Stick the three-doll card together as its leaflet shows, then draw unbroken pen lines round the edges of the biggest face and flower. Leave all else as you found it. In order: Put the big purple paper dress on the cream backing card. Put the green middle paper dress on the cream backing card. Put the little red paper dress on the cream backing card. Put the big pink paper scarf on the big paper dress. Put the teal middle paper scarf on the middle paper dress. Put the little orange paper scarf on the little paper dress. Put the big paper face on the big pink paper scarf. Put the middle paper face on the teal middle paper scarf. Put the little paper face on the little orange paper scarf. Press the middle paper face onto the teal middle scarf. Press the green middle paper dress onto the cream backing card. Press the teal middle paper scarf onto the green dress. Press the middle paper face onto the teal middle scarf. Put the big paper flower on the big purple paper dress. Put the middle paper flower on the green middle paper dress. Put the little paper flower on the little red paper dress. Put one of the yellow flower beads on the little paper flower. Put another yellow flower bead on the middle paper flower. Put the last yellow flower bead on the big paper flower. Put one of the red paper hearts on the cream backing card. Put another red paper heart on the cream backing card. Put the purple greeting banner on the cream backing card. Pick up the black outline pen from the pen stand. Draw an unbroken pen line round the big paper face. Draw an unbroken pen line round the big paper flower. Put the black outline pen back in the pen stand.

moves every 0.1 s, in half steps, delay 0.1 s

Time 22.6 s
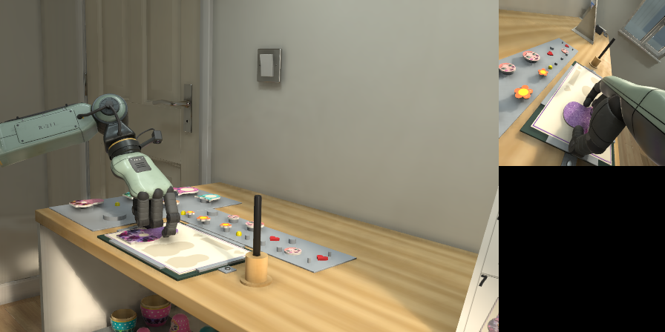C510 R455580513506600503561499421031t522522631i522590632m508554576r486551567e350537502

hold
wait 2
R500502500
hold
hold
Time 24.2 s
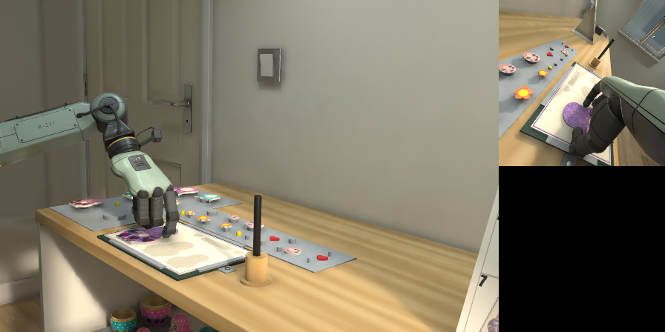C510 R455579513507600503561499421032t520521634i521592636m508553580r486550571e350537502

R500494500t500498501
R500488500
R500482500t501499500m500500502r500499502
R500480500m500500505r500499505
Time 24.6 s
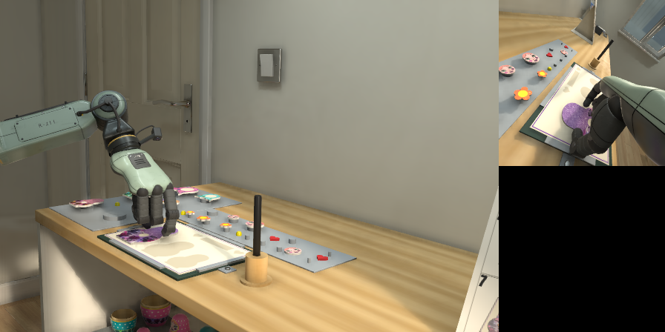C510 R455577513506600503561499421034t520519635i521593636m508553580r486550572e350537502

R500482500m500500507r500499506
R498484508t500500499m500500506r500499505
R495484524m500500504
R491486542499498502500r500500502
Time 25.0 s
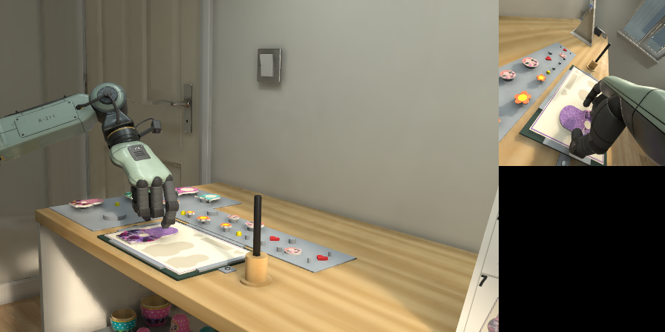C510 R454574515506600503561499421034t521519635i521593636m508553588r486548578e351537503

R487494558
R486500571499498502500
R483500581
R481498584499498502500
